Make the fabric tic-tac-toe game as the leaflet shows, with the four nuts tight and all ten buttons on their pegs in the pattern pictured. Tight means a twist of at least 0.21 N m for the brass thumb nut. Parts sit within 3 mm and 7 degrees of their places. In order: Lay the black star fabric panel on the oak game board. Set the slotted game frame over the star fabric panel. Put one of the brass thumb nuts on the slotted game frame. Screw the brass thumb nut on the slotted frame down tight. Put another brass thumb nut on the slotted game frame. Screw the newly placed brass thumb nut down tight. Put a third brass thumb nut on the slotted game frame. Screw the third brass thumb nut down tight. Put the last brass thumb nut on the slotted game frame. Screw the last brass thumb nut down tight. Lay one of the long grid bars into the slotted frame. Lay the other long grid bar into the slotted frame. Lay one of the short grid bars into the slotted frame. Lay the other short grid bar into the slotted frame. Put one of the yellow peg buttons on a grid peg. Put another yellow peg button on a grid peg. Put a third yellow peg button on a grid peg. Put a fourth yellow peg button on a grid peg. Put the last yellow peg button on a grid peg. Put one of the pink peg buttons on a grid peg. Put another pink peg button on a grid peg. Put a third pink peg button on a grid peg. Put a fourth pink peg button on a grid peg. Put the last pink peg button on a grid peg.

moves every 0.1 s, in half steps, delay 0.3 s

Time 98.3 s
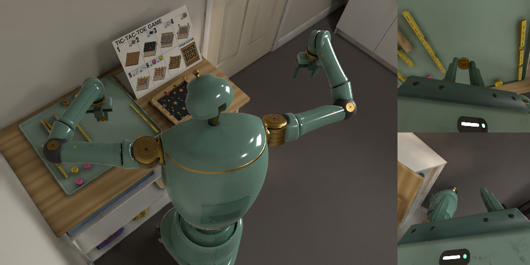C558 R631800517500600500600500506075e657778458 L410830471500600500599501517026e387778401

L562498535500464500500
L564500538502464500500
L568500540502464500500
L566498540500466498500e526472568
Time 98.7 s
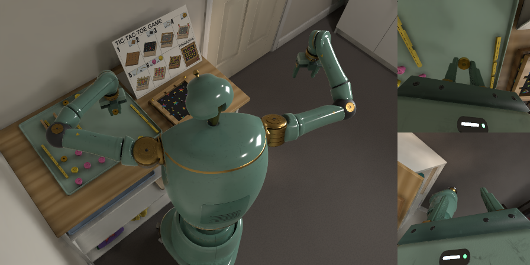C558 R631800517500600500600500506075e657779458 L423830480500600500591500541026e388773415

L562496539500466498500
L562494541502464500500
L562496541502464500500
L561498543502466498500
